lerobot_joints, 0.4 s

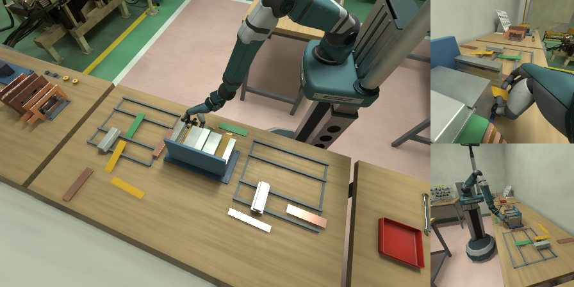R joints -29 57 105 -34 53, 591 338 54, 12 62 -78, 98 -18 1, 11, tips 18 28 107, 18 64 108, 7 44 68. Torso joints 743. Base. Camera 382 833 842, 10 -49 -87, -98 -19 -1
{"j1.pos": -29.1, "j2.pos": 56.8, "j3.pos": 105.2, "j4.pos": -33.9, "j5.pos": 53.0, "grip.pos": 11, "thumb_x.pos": 17.6, "thumb_y.pos": 27.8, "thumb_z.pos": 106.8, "index_x.pos": 18.0, "index_y.pos": 63.6, "index_z.pos": 108.1, "middle_x.pos": 6.6, "middle_y.pos": 43.6, "middle_z.pos": 68.0, "t1.pos": 743.4, "forward.pos": 0.0, "left.pos": 0.0, "turn_left.pos": 0.0}

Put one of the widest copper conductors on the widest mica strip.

{"j1.pos": -29.1, "j2.pos": 56.8, "j3.pos": 105.3, "j4.pos": -34.1, "j5.pos": 53.0, "grip.pos": 26, "thumb_x.pos": 16.4, "thumb_y.pos": 19.6, "thumb_z.pos": 106.9, "index_x.pos": 17.1, "index_y.pos": 74.6, "index_z.pos": 108.1, "middle_x.pos": 6.6, "middle_y.pos": 43.5, "middle_z.pos": 72.6, "t1.pos": 743.4, "forward.pos": -0.2, "left.pos": 0.0, "turn_left.pos": 0.0}
